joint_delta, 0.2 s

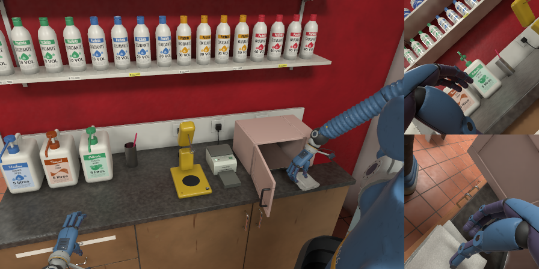R joints 25 116 -72 115 -34 31 89, 292 -708 909, -9 -11 -99, 63 77 -14, 46, tips 15 11 144, 23 72 142, 6 72 142, -11 72 138. L joints 40 20 -25 66 109 -45 -76, 938 119 926, 42 -64 -65, -35 54 -76, 116, tips 15 27 139, 23 -111 142, 6 -111 142, -10 -112 137. Torso joints 474. Camera 176 569 1821, 42 -76 -50, -87 -49 3

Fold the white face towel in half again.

R445505545512462476558501i500500500m500500500r500500500 L500500500499500499499500
